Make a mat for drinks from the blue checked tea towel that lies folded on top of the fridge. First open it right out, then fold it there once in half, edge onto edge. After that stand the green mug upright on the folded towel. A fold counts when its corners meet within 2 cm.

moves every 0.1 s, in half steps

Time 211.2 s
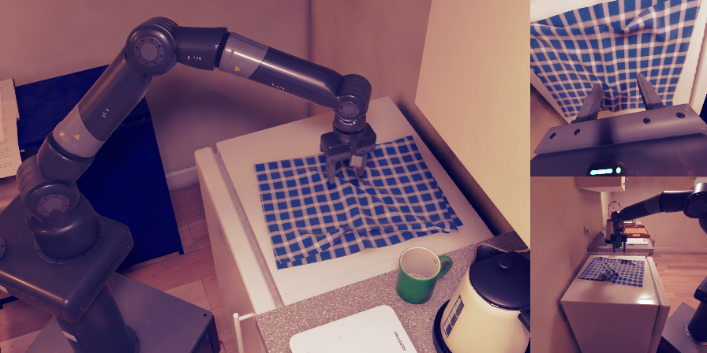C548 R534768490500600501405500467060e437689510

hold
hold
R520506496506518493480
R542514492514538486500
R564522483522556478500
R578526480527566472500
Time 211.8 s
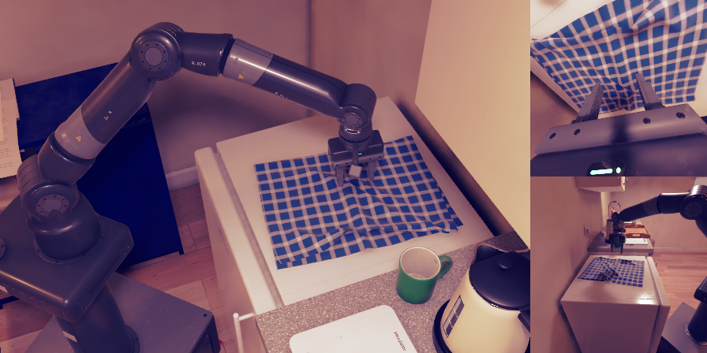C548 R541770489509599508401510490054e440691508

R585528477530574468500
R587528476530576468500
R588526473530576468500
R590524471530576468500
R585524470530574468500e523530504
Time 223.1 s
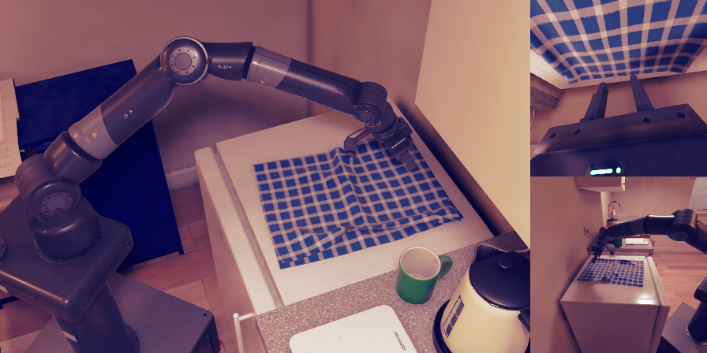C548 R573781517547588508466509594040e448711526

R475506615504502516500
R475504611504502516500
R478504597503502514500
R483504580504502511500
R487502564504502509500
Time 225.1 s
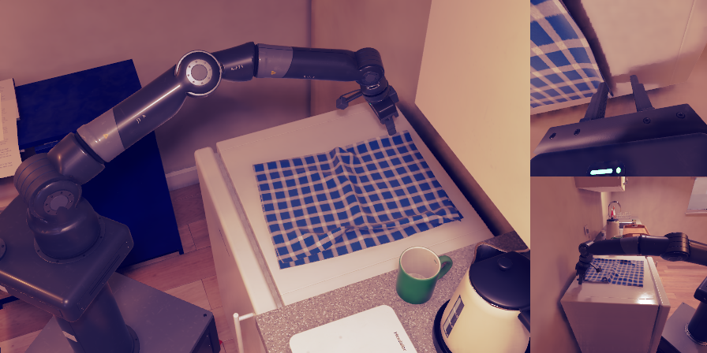C548 R569794559532594510469500595040e451730538

R499510513
R497510514
R497508514
R497508514
R498508512
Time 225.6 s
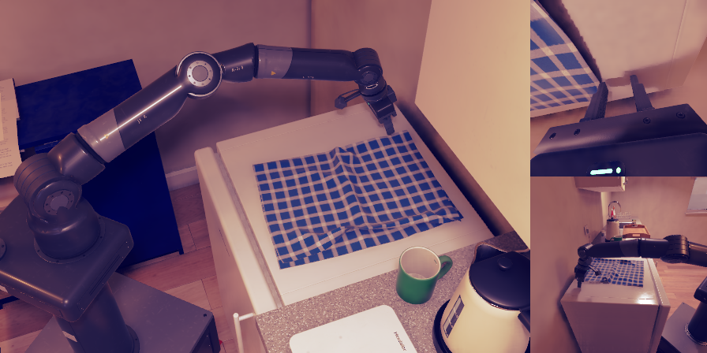C548 R569797562532594510469500595040e451732539

R497506510
R497504510
R499498507
R498490505
R497478503
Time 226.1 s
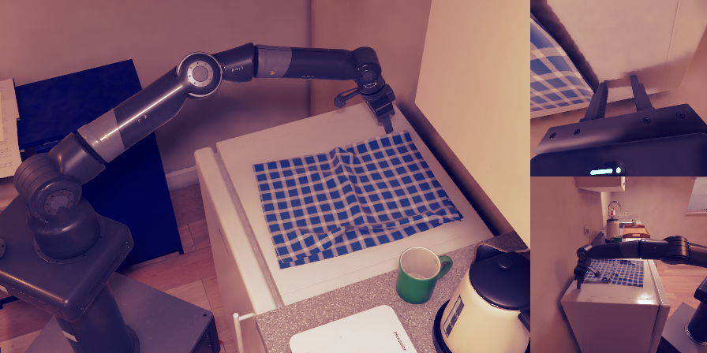C548 R568797564532594510469500595040e451732540

R494460496
R491444484500500500510e486466501
R492432464501500497500e480454499
R497436445498498494500e480448493
R509454415496498491500
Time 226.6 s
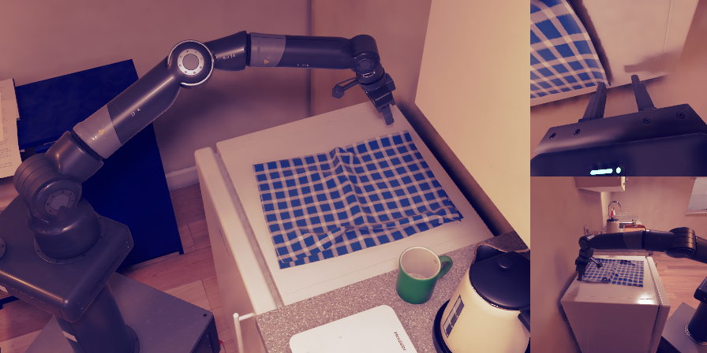C548 R567783558534593510469501595048e447722539

R517480396496498489500
R520494382497498486500
R520496382496496484500
R521494380494496485500
R523496379494498485500
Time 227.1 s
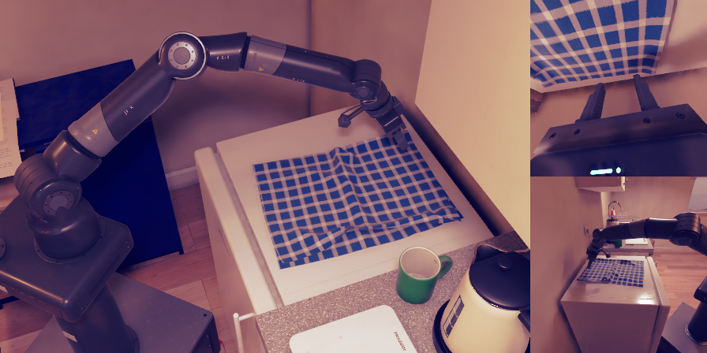C548 R571781532544589508467508594050e446712531

R523496381496498484500
R522496383496498484500
R521496386497498486500
R519496396495498487500
R516496405496498489500e513494456
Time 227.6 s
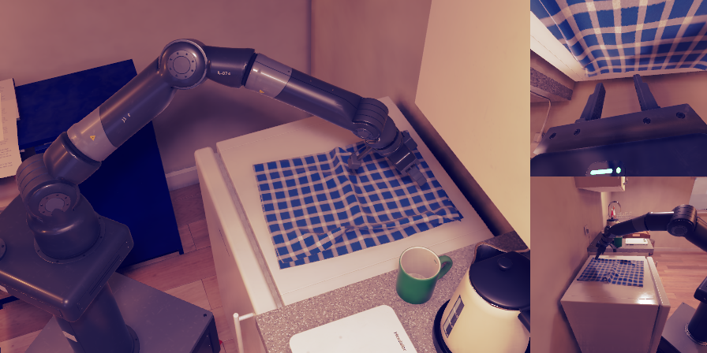C548 R577780501555583506466516593050e449707518

R515496423496498491500e511496463
R512496437499498492500e508496467
R508498456500498494500
R506498476
R503500490499500498500
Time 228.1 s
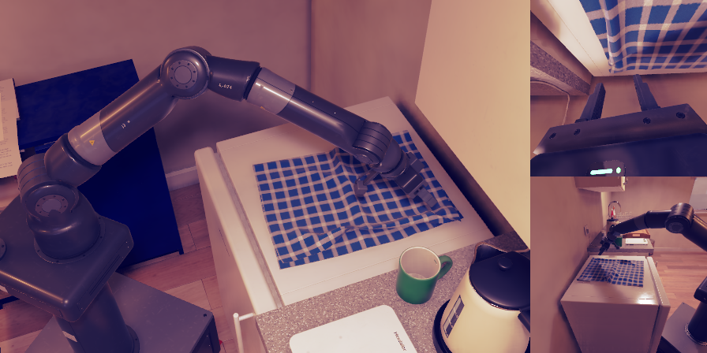C548 R580779484561579505466520592050e452706510

hold
hold
R497502529500502506510
R491506559502502510500
R489510591504502516500
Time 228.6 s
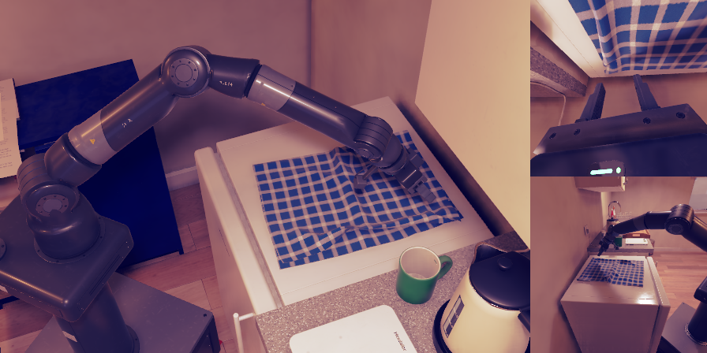C548 R579780490558581505466519592050e451707514

R486512600506504519500
R483514614506504521500
R484514616506506521500
R485514618506506521500
R485514618506504521500
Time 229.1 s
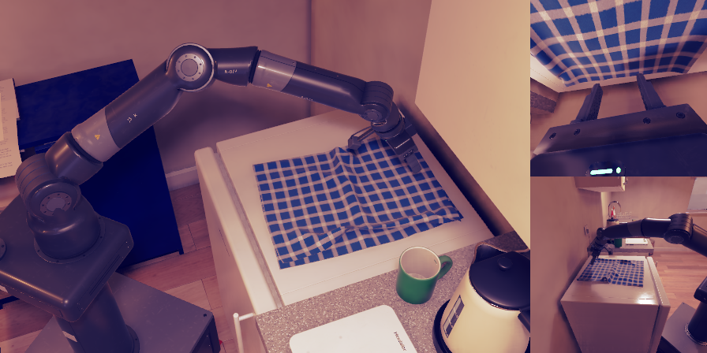C548 R575783519543590508468507594060e451715525

R485516609506502519500
R487524598505502517500
R496536571
R501548545501502504500
R502550521
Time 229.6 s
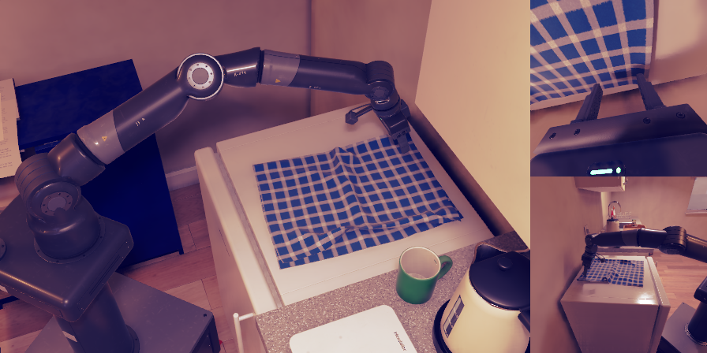C548 R573791540532594510469501595060e454726530

R501542508
R501524502
hold
hold
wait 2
R499500498503498501500
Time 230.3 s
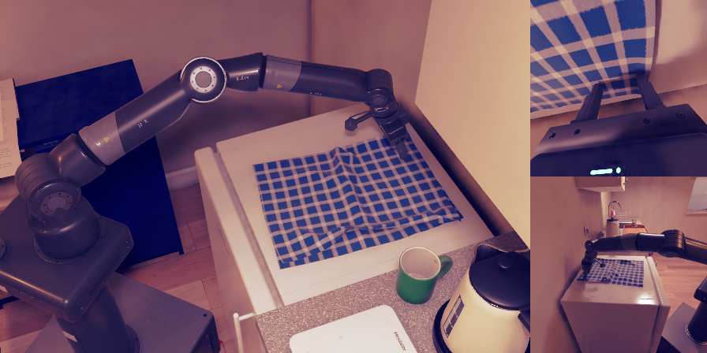C548 R573797541532594510469500595060e455729531

R499502498
R501504497
R501504502
R500504500
R500506500
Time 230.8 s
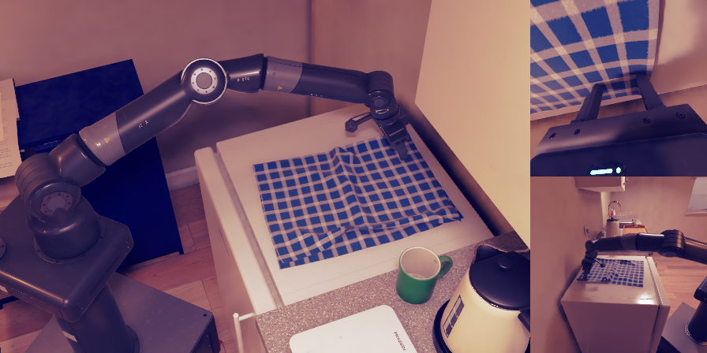C548 R573798541532594511468499595060e455729530

R500500500
hold
hold
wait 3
R499500498500500500493
R499500498497500499500
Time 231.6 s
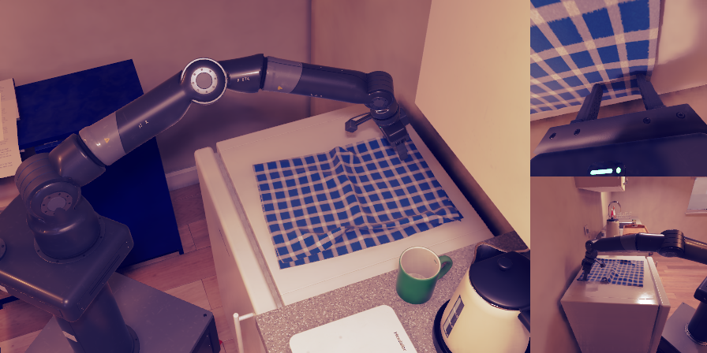C548 R573798541532594512468499595060e455729530

R500500500497500499490
R500500504
R498500505500500500486
R497498508
R497498508
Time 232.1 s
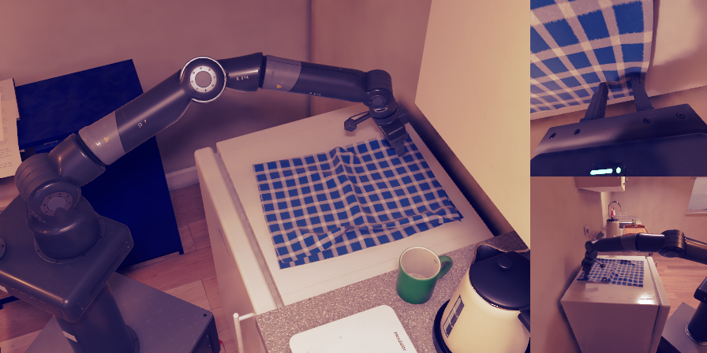C548 R573798542532594511468500595040e455729531

R499500507
R498500505
hold
R499498503
hold
hold
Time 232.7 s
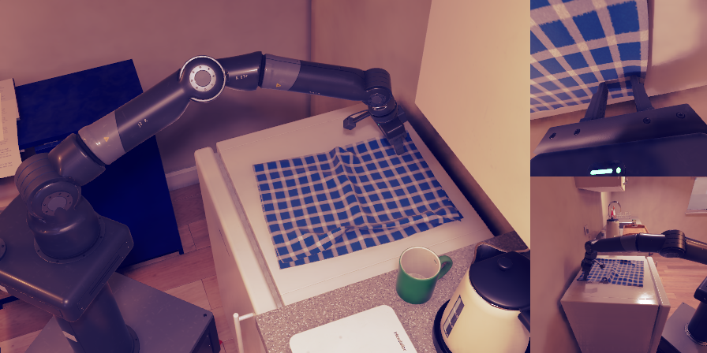C548 R573798543532594511468500595040e454729532

hold
R499498498503502501518
R500496496
R503496492503500501500
R503498492
R503500490
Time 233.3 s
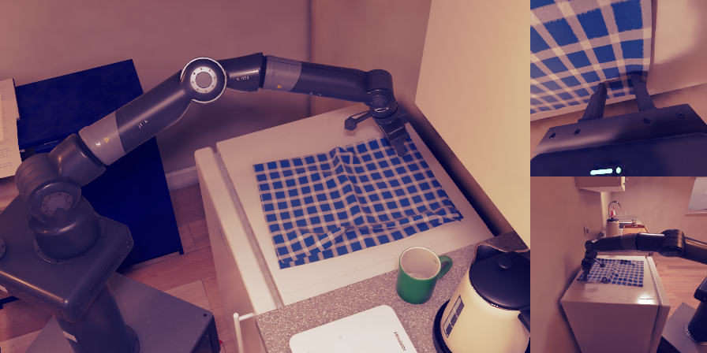C548 R573797542532594512469498595049e455728531

R501500493
R502502495
hold
R500504500
R500504500
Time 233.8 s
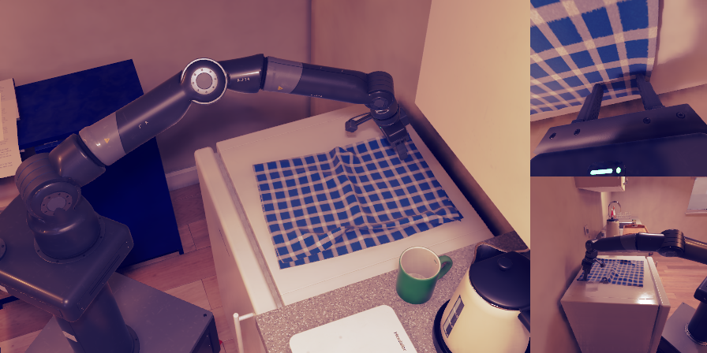C548 R573798541532594512469498595058e455729530

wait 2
R500502500500500500493
R500504500500500500490
R499504503500500500490
R498504505
R497502508501500502490
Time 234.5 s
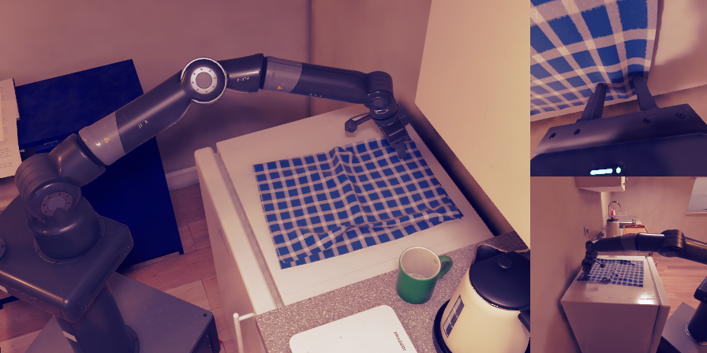C548 R573798542532594512469499595048e455729531

R497502510501500502490
R499502509
R499502507500500500497
R498502505
hold
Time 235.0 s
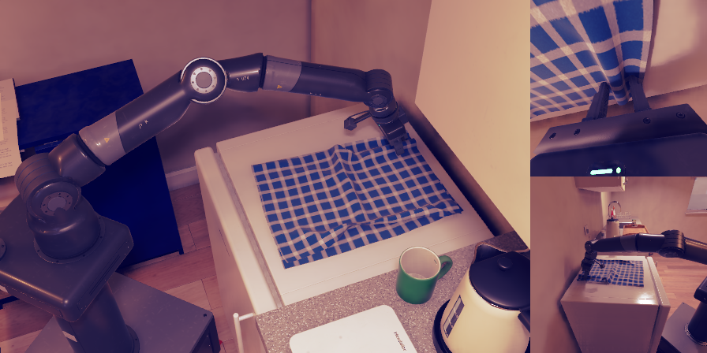C548 R573798543532594512469499595036e455729531

R499502503
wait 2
R499504503502500499510
R498504505502500499518
R497504510
R496504510501500502525
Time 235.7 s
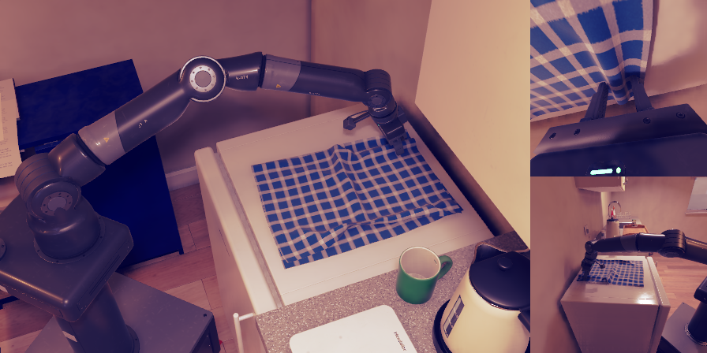C548 R572798544532594512469498595044e454728532

R497504508
R497504508
R497504510
R497504510
hold
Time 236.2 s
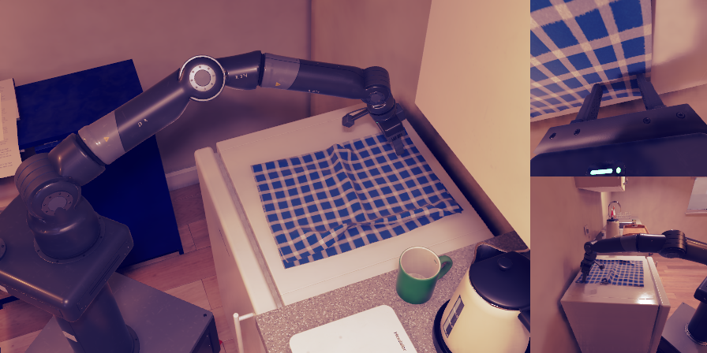C548 R572798546532594512469498595061e454729533

R499500503
R498476501
R497448497502500499504
R500434472500504496500
R502442445501508493500
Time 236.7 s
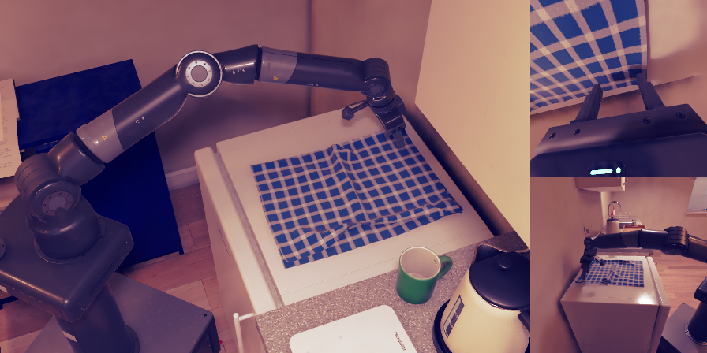C548 R571790544533594512470498595061e452724532

R504462414501514491500
R508480391502518488500
R507490379501522487500
R507490377501522487500
R506492386499520487500
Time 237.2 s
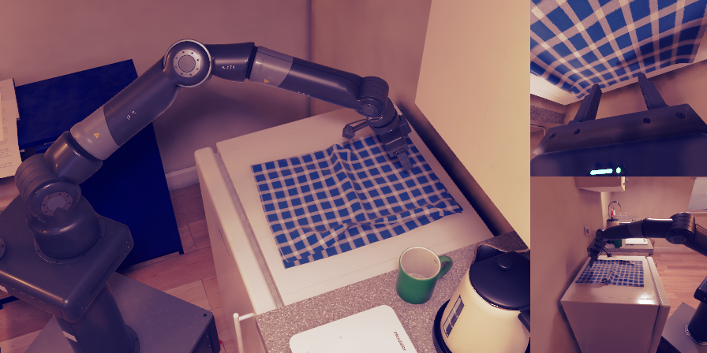C548 R573784520543590508484499599065e449713526

R507494389500518489500e502486478
R507492405500516489500e503490480
R507494420501514491500
R505496438500512494500
R503496454500508496500
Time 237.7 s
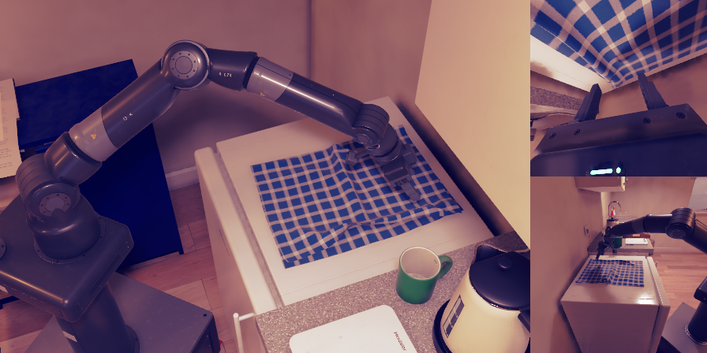C548 R574782495551586501499499600065e450710520

R501498476499504496500
R500498489499502498500
R500500500
hold
R503502501
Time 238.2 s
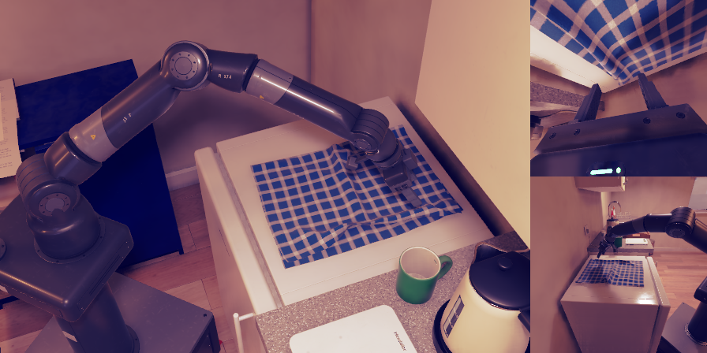C548 R575782491553585500501499600065e450709519

R520516501
R536532499502500499500
R540548499
R532550500502500499500
R518548501
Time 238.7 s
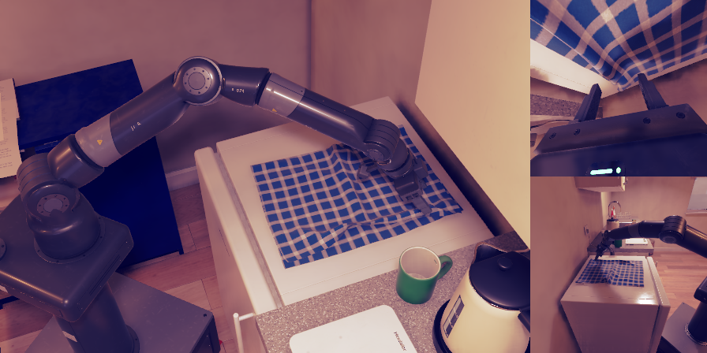C548 R582791491553585501501499600065e457719516

R506538498
R500524500
hold
hold
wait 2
R501500502503502501500
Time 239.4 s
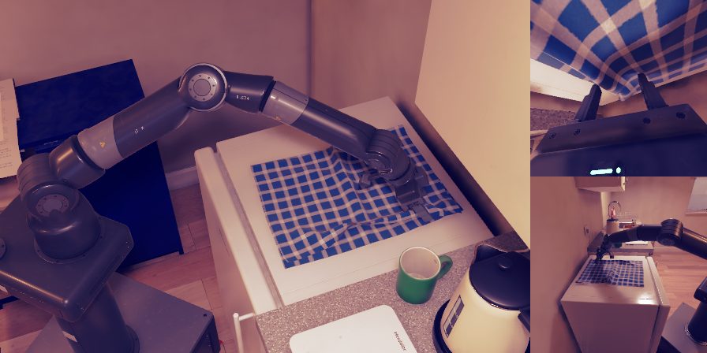C548 R583796490553585501501498600065e458721516

R501502502
R500504500500500500500
R500504500
R500504500
R500504500
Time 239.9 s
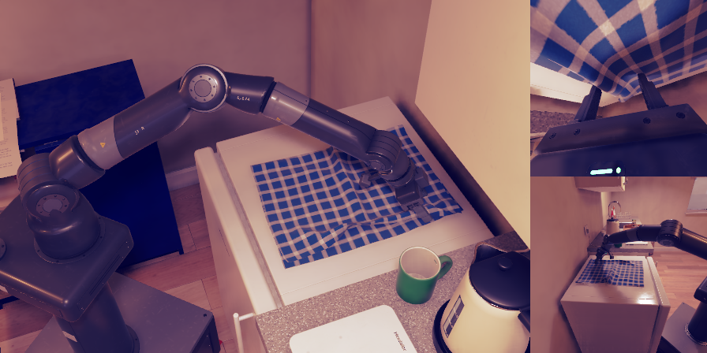C548 R583797491553585501502498600065e458722516

R500506500
R500500500
hold
hold
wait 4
R498502501500500500506
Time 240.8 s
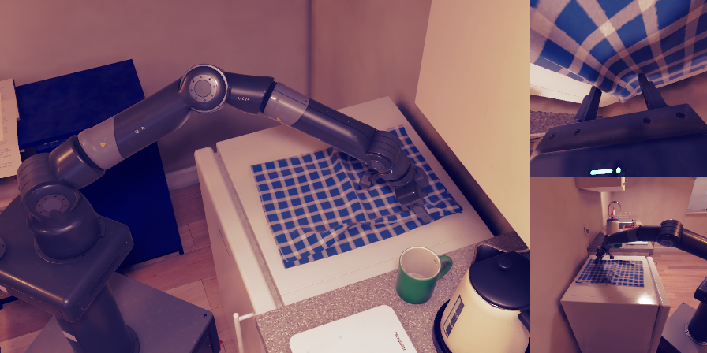C548 R583797491553585501502498600065e458722516

hold
hold
hold
R500502500500500500506
R501502502
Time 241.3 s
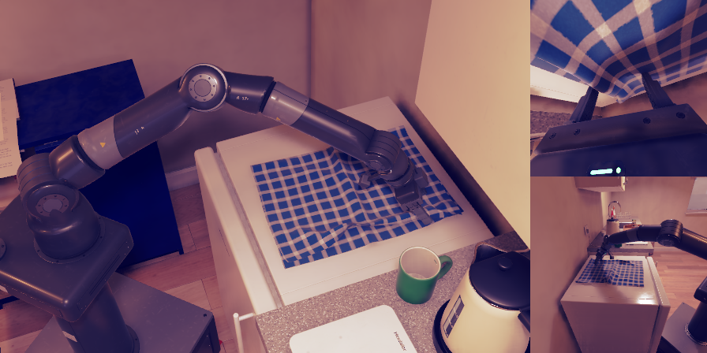C548 R583797491553585501502498600077e458722516

R500502504500500500506
R500502506
R500502506
R499502507
R499502507
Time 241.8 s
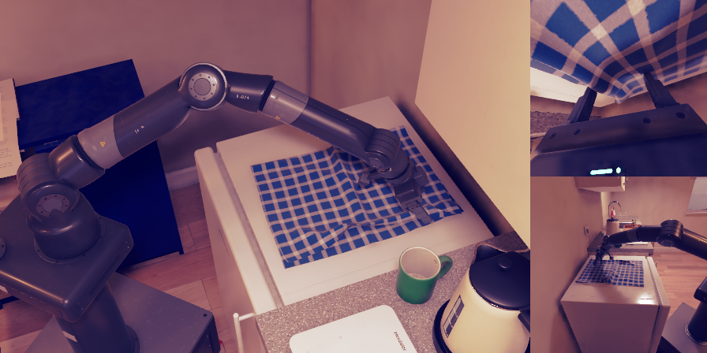C548 R583797492553585500502499600083e458722517

R500502506
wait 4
R500504500
R500506500501498502506
hold
R501506502501500502500
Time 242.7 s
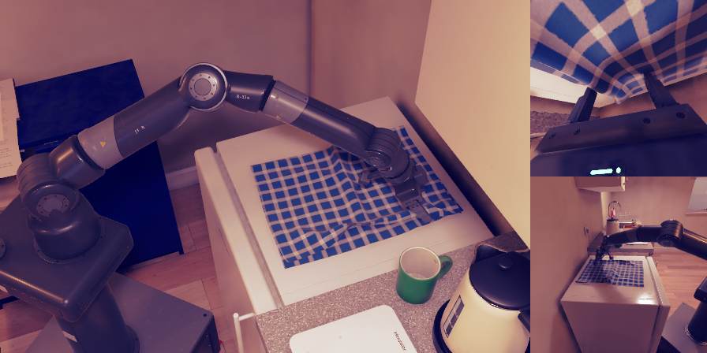C548 R583797493553585501501499600086e458722517

hold
R500506500500500500507
R501506502
R500506504501500502506
R500506506
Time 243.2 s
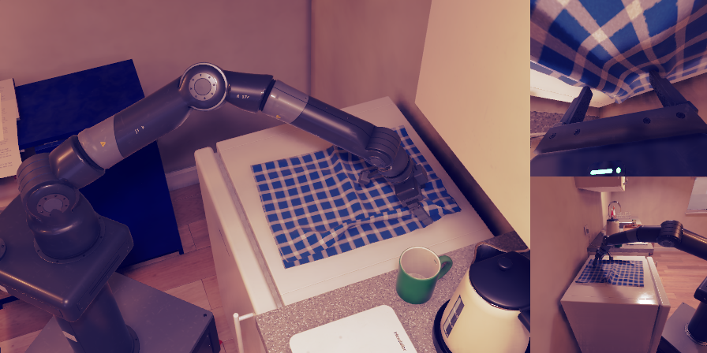C548 R583797493553585500501499600101e458722518

R500506506
R499506509502500499500
R499506509
R500506506
hold
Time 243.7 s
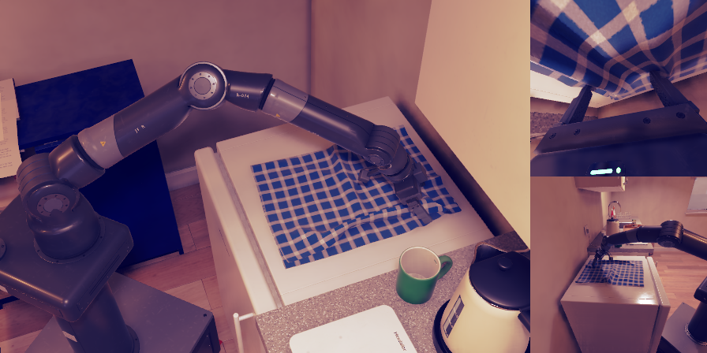C548 R583797495553585500501499600101e458722518

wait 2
R500506504
R500504506
R499502513
R495500519500502500500
R493500525
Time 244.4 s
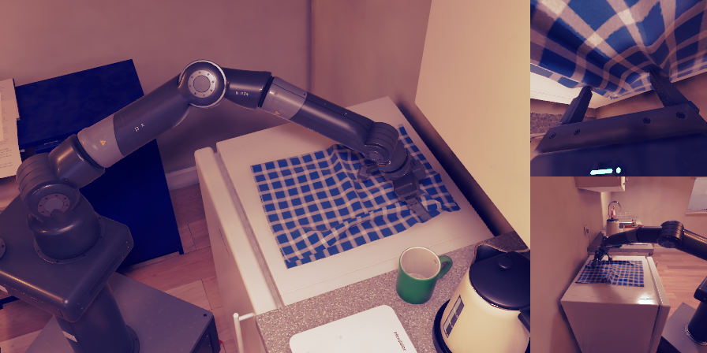C548 R583797497553585500502499600101e457722520

R491496525
R490486519
R491472514500498500490
R487456501501498502489
R483446490499496503500
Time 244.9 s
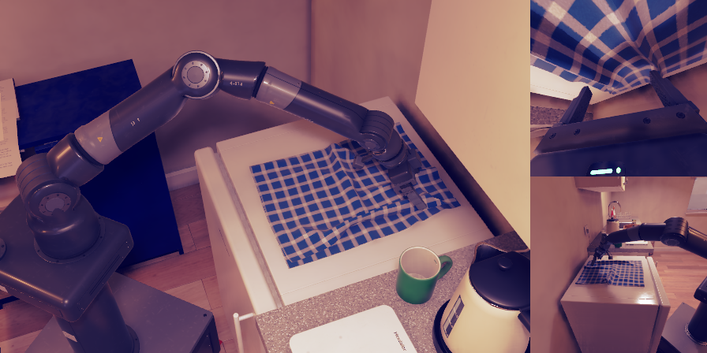C548 R579791501552585500501499600100e454718523

R474436474495488504500
R465434462494480507500
R463440457492476507500
R467452460493476509500
R472464468492480507500
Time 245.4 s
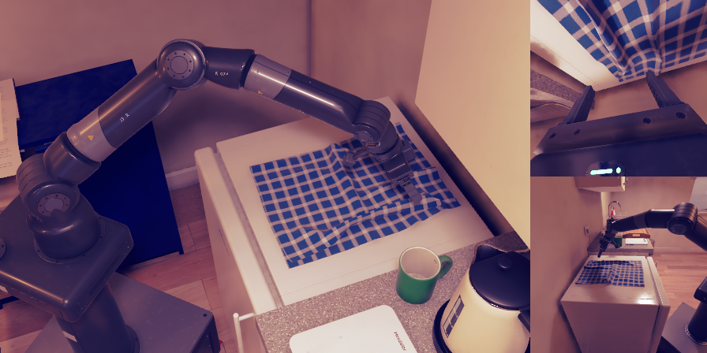C548 R572777492548588504485504599090e449706517

R479472474494484507500
R488484487
hold
hold
hold
R477508481506496515462
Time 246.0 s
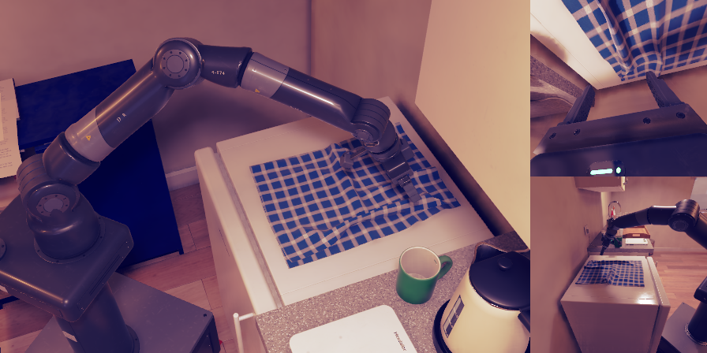C548 R569774489545589505478506597090e448703514

R452516461512490530500
R432520439517488543500
R423522436517486549500
R425522435517486549500
R433518445517488543500
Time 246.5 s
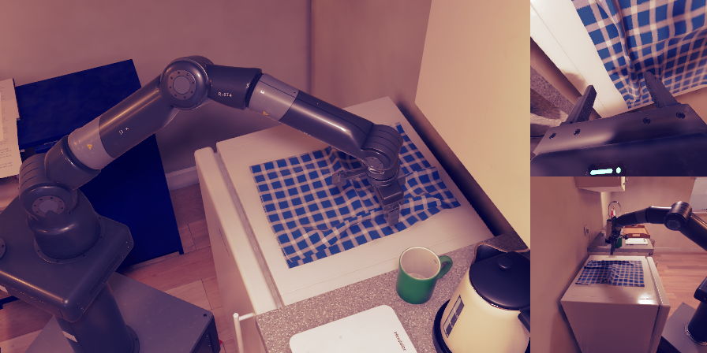C548 R553778475511597520469485594080e454706499

R445514455514490535500
R459508467510492526500
R477506481504496516500
hold
R498500501501500502500
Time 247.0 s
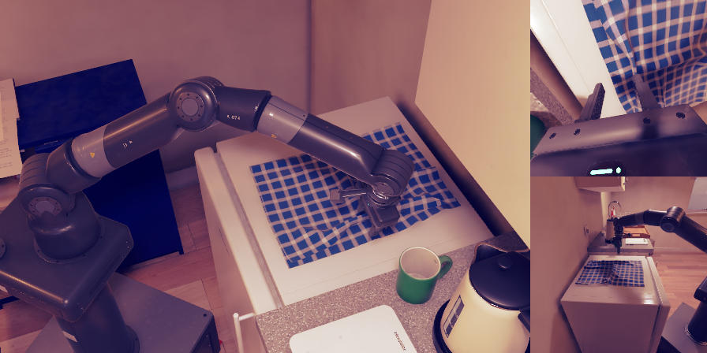C548 R544781468491596527468472591052e458711491

hold
R499502503498500501513
R499510520490500497500
R497520540480500493500
R495526558472500490500e474482592
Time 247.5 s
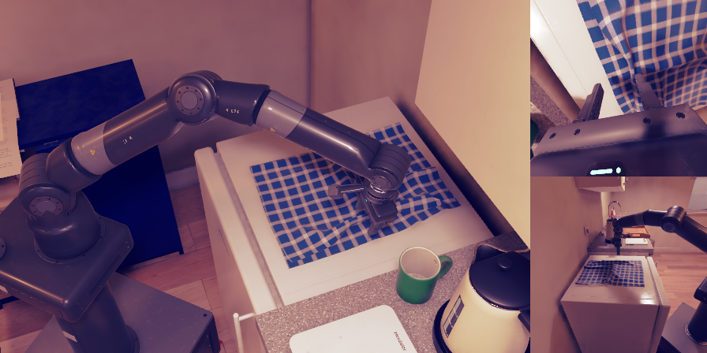C548 R544783472493598521468478592061e456709497

R494530561470500488500
R494534556473500491500
R494536545480500493500
R495536530488500496500
R496532521
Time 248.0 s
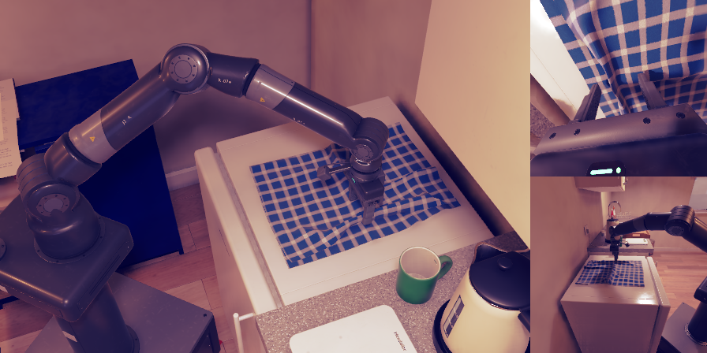C548 R543792485500600501467499594065e451708516

R493522520
R491510525
R488500530
R489498532
R490500528
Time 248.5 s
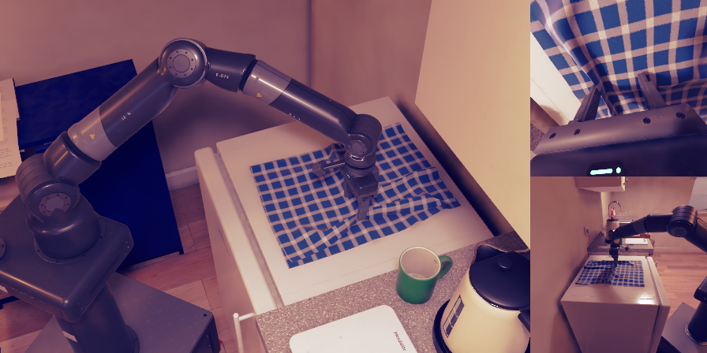C548 R541795491500600500467500594065e449707521

R492500523
hold
R500500504
R500500500
hold
hold
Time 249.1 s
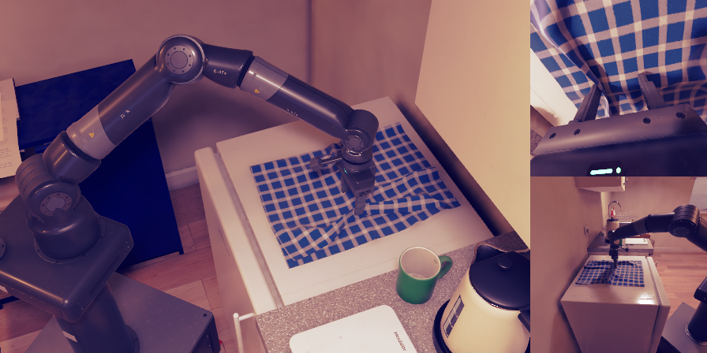C548 R539795495500600500467500594065e447707522

R500500500500500500490
R500500500500500500490
R501504497500500500490
R502506495
R501508493
R500508496
R501508497
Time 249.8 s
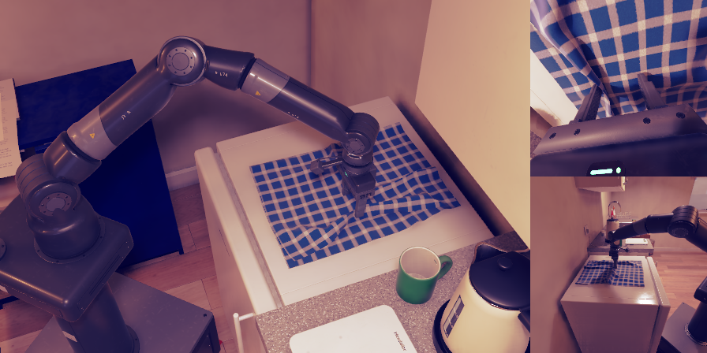C548 R540797494500600500467500594059e448708522

R500506500500500500492
hold
hold
R499500498
hold
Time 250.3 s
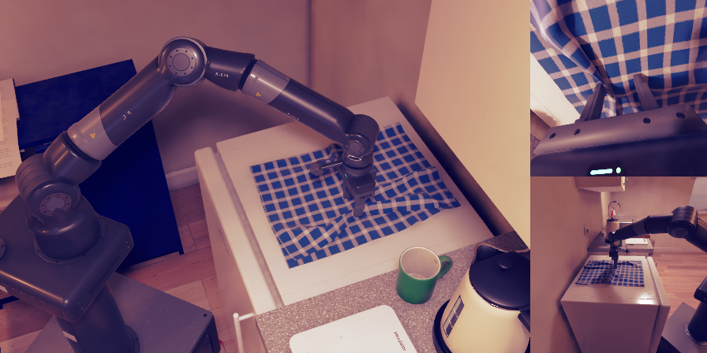C548 R540798494500600500467500594051e448708522

hold
R500500500500500500504
R501500502
R503502501499500498500
R503502501499500498497
R500504500
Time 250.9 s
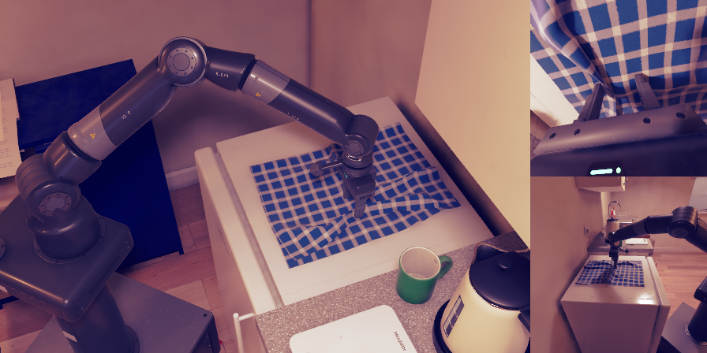C548 R540798494500600500467500594055e448708522

R500504500
R500504500
R500504500
R500500500
hold
hold
R500500500
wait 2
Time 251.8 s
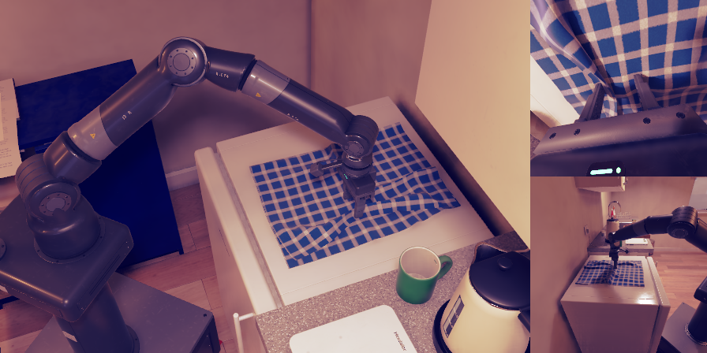C548 R540798494501600500467500594052e448708522

R500502500501498502500
R500504500501498502509
hold
hold
hold
hold
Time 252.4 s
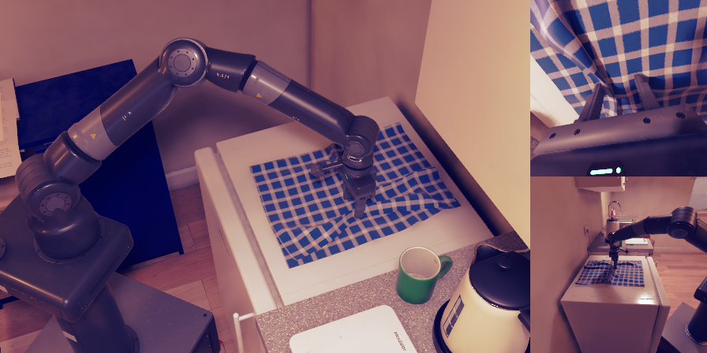C548 R540799494500600500466500594058e449709522

hold
R499502498500500500509
R500502496
R501502491501500502509
R502502488
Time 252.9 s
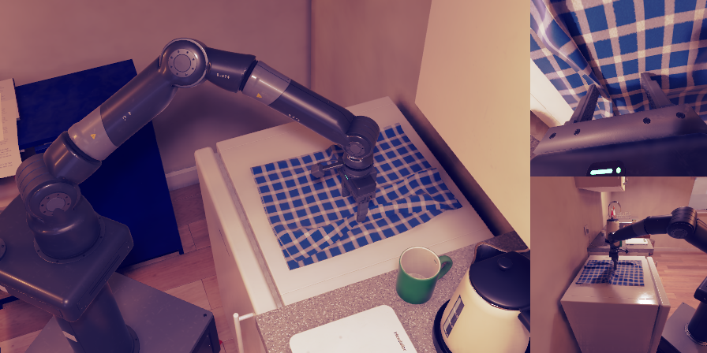C548 R540799493500600500466500594078e449709522

R502502488500500500510
R503502490
R503502490500500500510
R504502490
R504502490501500502510
